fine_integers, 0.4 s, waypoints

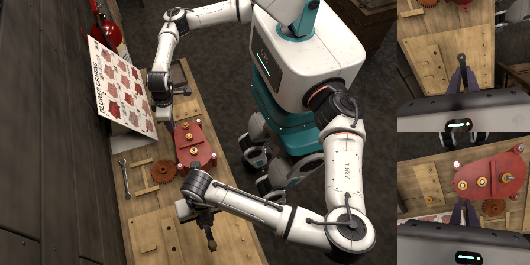R 463 -58 915, 0 0 -100, 29 96 0, 12. L 440 337 968, 0 5 -100, -100 -1 0, 17. Base. Camera 459 559 1824, -8 -52 -85, -96 27 -7
46256,-5835,91549,-4600,-31040,-10,1204,43961,33714,96798,-22067,21847,616,1724,0,0,0

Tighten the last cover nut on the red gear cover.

46254,-5845,91567,-18330,-25485,-31,0,43955,33715,96846,-22060,21839,628,0,-3,1,1
